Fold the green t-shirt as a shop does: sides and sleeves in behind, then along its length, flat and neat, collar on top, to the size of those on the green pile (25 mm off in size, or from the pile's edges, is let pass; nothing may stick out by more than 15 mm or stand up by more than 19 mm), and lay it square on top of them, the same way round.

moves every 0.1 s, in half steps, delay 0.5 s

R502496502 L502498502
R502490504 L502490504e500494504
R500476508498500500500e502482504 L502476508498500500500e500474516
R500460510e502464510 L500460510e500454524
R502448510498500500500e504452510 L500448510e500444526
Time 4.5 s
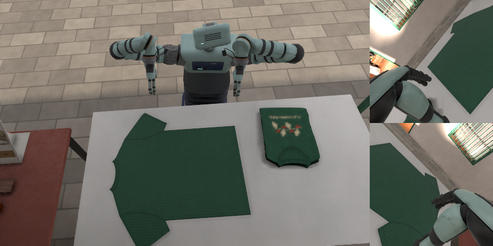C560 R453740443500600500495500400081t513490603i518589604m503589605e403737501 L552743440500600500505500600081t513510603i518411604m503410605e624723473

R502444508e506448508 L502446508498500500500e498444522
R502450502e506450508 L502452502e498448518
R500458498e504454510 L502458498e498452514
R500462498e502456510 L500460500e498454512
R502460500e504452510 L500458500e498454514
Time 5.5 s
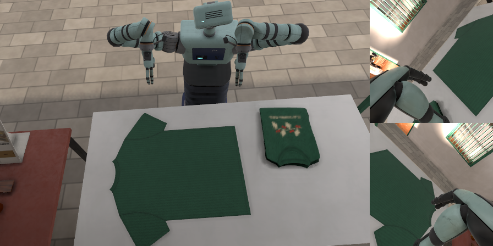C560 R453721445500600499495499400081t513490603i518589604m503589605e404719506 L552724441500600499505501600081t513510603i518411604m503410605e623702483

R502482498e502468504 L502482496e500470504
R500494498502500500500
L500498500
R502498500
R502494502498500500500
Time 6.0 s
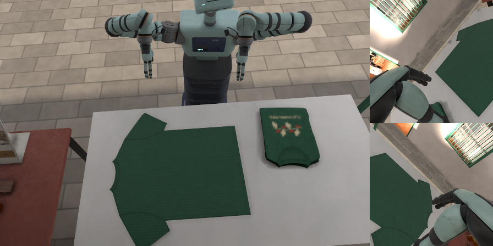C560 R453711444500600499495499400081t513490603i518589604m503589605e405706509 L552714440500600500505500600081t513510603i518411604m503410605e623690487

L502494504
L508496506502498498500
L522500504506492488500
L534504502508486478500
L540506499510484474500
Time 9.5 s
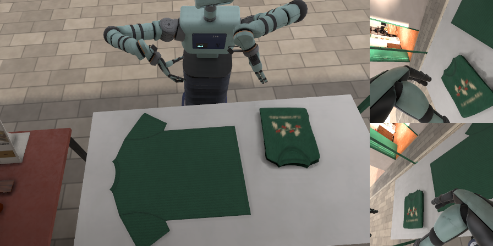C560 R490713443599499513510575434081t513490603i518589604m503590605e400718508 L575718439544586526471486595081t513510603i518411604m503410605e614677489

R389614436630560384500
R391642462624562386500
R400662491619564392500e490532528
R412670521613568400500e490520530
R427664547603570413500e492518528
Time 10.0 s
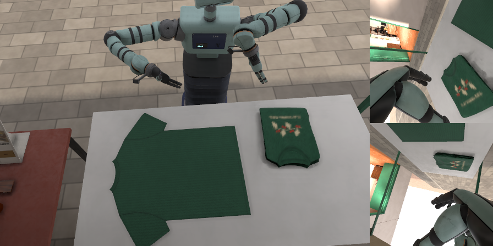C560 R473713420537448423584555502081t513490603i518589604m503590605e396729513 L575718439544586526471486595081t513510603i518411604m503410605e614677489

R441650565593568423500e494518526
R453630575581568435500e494514524
R463608577571564445500e496516520
R469584570559556455500e498514516
R477560562548548465500e498508514
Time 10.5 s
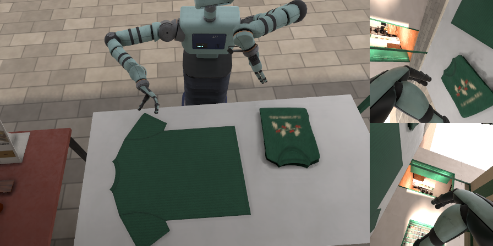C560 R444758416476552418585470456081t513490603i518589604m503590605e393738521 L575718439544586526471486595081t513510603i518411604m503410605e613678489

R485544550538538475500e498510510
R489528536528528484500e500508504
R494514522516518492500e500504500
R498504512508508498500e500504498
hold
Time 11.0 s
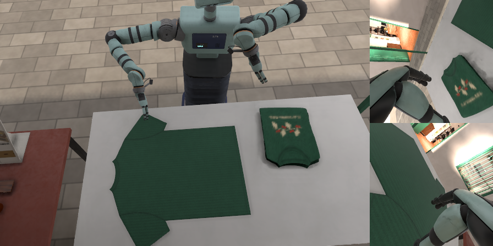C560 R433790437490598482527485405081t513490603i518589604m503590605e391741528 L575718439544586526471486595081t513510603i518411604m503410605e613677489

hold
hold
hold
hold
hold
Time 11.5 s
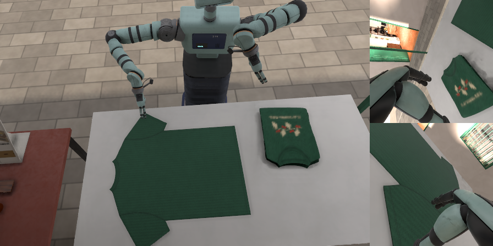C560 R431797444500600500508500400081t513490603i518589604m503590605e391742530 L575718439544586526471486595081t513510603i518411604m503410605e613678489

R504494504
hold
R502494504
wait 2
L494534494500510506500t500497501i500503501m500504500
L486568486498522514500t500491501i500509501m500509500
L484580484498526516500t500488501i500511501m500512500
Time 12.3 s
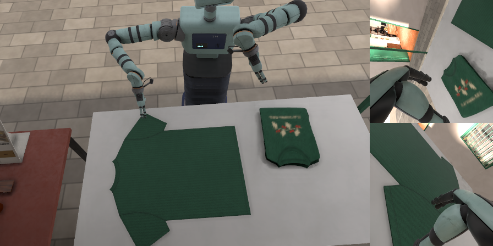C560 R431796444500600500508500400081t513490603i518589604m503590605e391742530 L575718439544586526471486595081t513510603i518411604m503410605e613678489

L484582486498526516500t500488500i500512500m500512500
L484582486498526518500t500489500i500511500m500512500
L482580486498526518500t500496500i500501500m500504500
L482578486498526518500t500489500i500507500m500505500
L484580486498526518500t500497500i500501500m500502500e528572476
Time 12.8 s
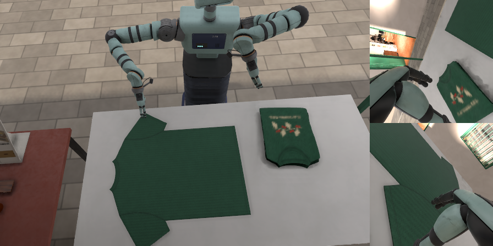C560 R431796444500600500508500400081t513490603i518589604m503590605e391742530 L573728437541589521482485597076t513505605i518417606m503416605e616682486

L484582484496526518500t500496500i500504500m500505500e528572480
L484582484496526518500t500495500i500503500m500502500
L484580486498526518500t501481497i500512499m500506499
L484582486498526518500t500499500i500501500m500501500
L482580484498526518500t500504500i500499500
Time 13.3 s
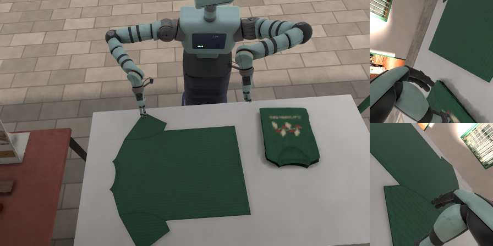C560 R431796444500600500508500400081t513490603i518589604m503590605e391742531 L567751432531594512508485599051t513491605i518428606m503428605e624698478

L484580484496526518500
L484582484496528518500
L482582484498528518500
L482580484498526518500
L486576486496524516500t500501500
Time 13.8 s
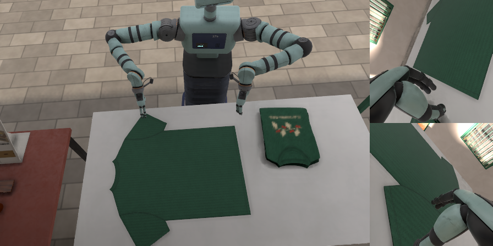C560 R431796444500600500508500400081t513490603i518589604m503590605e391742531 L561774427518598505534489593034t513481604i518435605m503433605e630716474

L492548492496514510500
hold
hold
hold
hold
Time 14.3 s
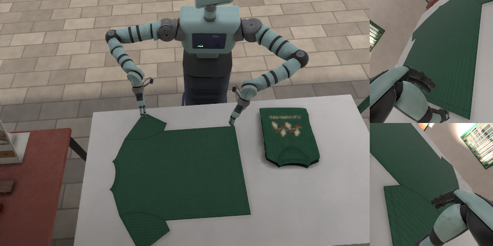C560 R431796444500600500508500400081t513490603i518589604m503590605e391742531 L556797422504600501557497582044t513489604i518432606m503432605e633734473

hold
L502496502
hold
hold
L500496502
hold
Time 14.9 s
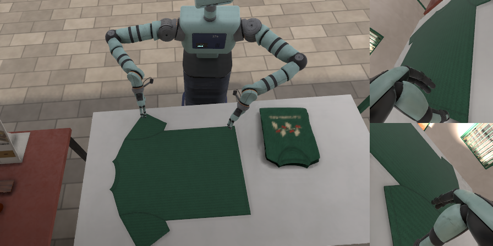C560 R431796444500600500508500400081t513490603i518589604m503590605e391742531 L555801421501600500560500580044t513489604i518432606m503432605e633739473

R500500502t500502501i500498501m500497500 L500500502
R502516500t500508501i500492501m500492500 L500512502
R504532498t500511501i500488501m500488500 L500524500500502502500
R502540496t500512500i500488500m500488500 L500528498
R502542498t500512500i500489500m500488500 L502530498500500500500
R504540498498500500500t500505500i500499500m500496500 L502530500
R502540498t500511500i500493500m500495500 L500530500
R502540500t500503500i500498500m500498500 L498530500
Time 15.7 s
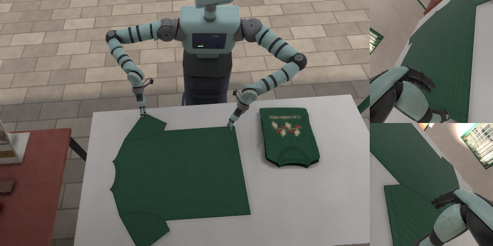C560 R431798444500600500508500400081t513492604i518586605m503587605e391743530 L555802421501600500560500580044t513489604i518432606m503432605e633739473

R504536500t500504500i500496500m500495500 L500528500
R502522500t500506500i500496500m500497500 L500516502
Rt501521497i500487499m500493499
Rt500503500i500498500m500499500 L502498502
R502496502t500495500
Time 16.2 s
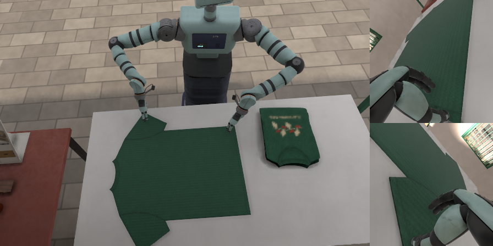C560 R432810443500600500508500400055t513506605i518574606m503573605e393754529 L555811420500600500561500580044t513489604i518432606m503432605e631745472

hold
Ri500503500
R500500502 L502500502
R502502502 L500502502
R502502502 L500504502
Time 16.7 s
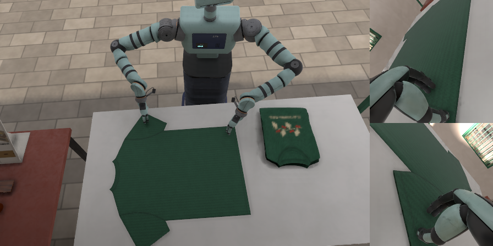C560 R432815442500600500508500400030t513522604i518562605m504566605e394758529 L554815420500600500561500580044t513489604i518432606m503432605e631748472

R500502502 L502504502
R500502502 L502502502
R502502502 L500502502
R502504502 L500504502
R502504502 L500504502
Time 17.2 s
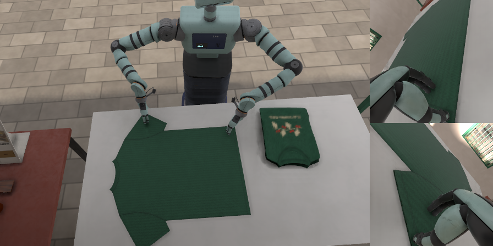C560 R432816442500600500508500400045t513511604i518568605m504568605e394759529 L554816420500600500560500580044t513489604i518432606m503432605e631748472

R502502502 L500502502
R500504502 L500504502
L500506502
L502506502
Rm500499500
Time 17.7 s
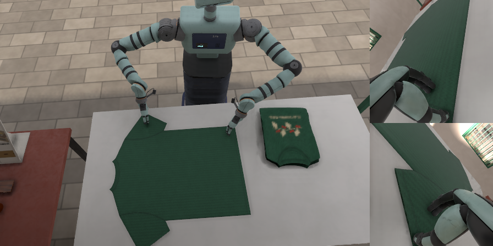C560 R432818442500600500508500400045t513511604i518568605m504568605e394760529 L554818420500600500560500580044t513489604i518432606m503432605e630750472

hold
R502502502
hold
hold
hold
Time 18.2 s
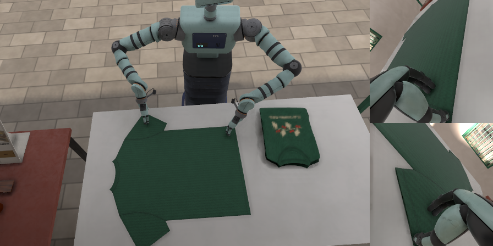C560 R432818442500600499508499400045t513511604i518568605m504568605e394760529 L554818420500600499561501580044t513489604i518432605m503432605e630750472

Rt500505500i500495500m500495500 Lt500495500i500505500m500505500
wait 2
R500504502t500505500i500495500m500495500 L502504502t500495500i500505500m500505500
Ri500495500m500495500 Li500505500
R500502502i500495500 Lt500496500i500505500m500505500
Rt500504500i500494500m500495500 Lt500496500i500506500m500505500
Rt500504500i500494500m500495500 Lt500495500i500506500
Rt500505500i500494500m500495500 Li500506500m500505500
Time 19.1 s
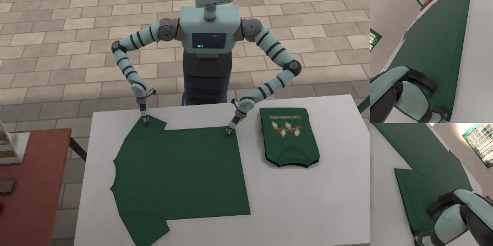C560 R432818442500600499508500400039t512513604i518565605m503564605e394760529 L554818420500600500561501580038t512487604i518435605m503436605e630750472

Ri500494500m500495500 Lt500495500i500507500m500505500
R500504502t500505500i500493500m500495500 Lt500495500i500507500m500505500
Rt500505500i500493500m500495500 Lt500495500i500507499m500505500
Rt500505500i500493499m500495500 Lt500495500i500508499m500505500
Rt500506500i500492499m500495500 Lt500495500i500508499m500505500
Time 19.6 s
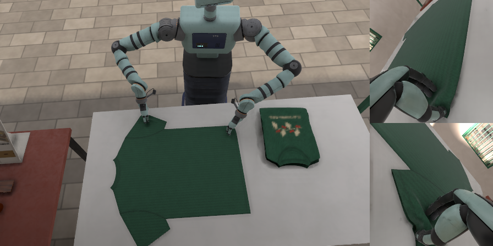C560 R432818442500600500508500400029t512516604i518558606m504558605e394760529 L554818420500600500561501580028t512482605i518440606m503442605e630750472

Rt501506500i500493499m500495500 Lt500495500m500505500
Rt501506500i500494500m500495500 Lt500494500i500506500m500505500
Rt501506500i500494500m500495500 Lt501494500i500506500m500505500
Rt500507500i500494499m500495500 Lt501494500i500506500m500505500
R502504502t500507500i500493498m500494500 Lt500493500i500507499m500505500
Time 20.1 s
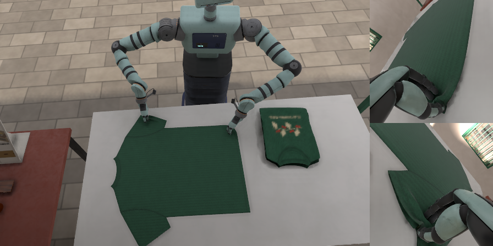C560 R432818442500600499508499400017t512521605i518550606m504551605e394760529 L554818420500600500561501580015t512476605i518448606m503448605e630750472

Rt500508499m500494499 Lt500493499i500507498m500506499
Rt501503499m500494499 Lt500492499i500507498m500506500
Rt501509498i499496499m500498499 Lt500495498i499503499m500502499
Rt501513496i499493497m500497498 Lt501490497i499506498m500503498
R500504502t502516496i498491497m500497498 Lt501485495i498509496m501505497
